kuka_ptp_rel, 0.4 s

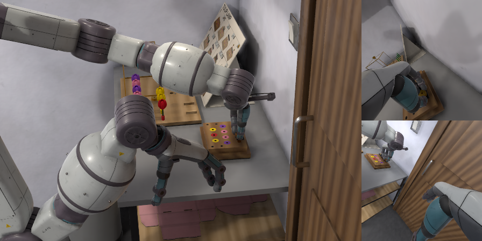R joints 20 0 31 137 15 -112 -22, 469 -377 257, 0 0 -100, 100 0 0, 119, tips 21 -13 152, 30 130 154, 6 130 155. L joints 76 5 -84 47 34 -91 114, 859 53 80, 1 2 -100, -39 -92 -2, 12, tips 22 -41 152, 34 -75 154, 9 -73 153. Torso joints 553. Base. Camera 8 -1395 1068, 36 80 -49, 90 -42 -3

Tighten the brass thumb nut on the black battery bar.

R: PTP_REL {A1 -0.17, A2 -0.03, A3 -0.01, A4 -0.17, A5 -0.05, A6 0.16, A7 -0.06}
L: PTP_REL {A1 0.94, A2 13.45, A3 -5.63, A4 18.22, A5 -0.08, A6 24.89, A7 -29.97}
L: GRIP(0.0)
L: SET_thumb({thumb_x -0.5, thumb_y 4.7, thumb_z 2.2})
L: SET_index({index_x 0.1, index_y -0.4, index_z -0.3})
L: SET_middle({middle_x 0.5, middle_y -1.4, middle_z -0.1})
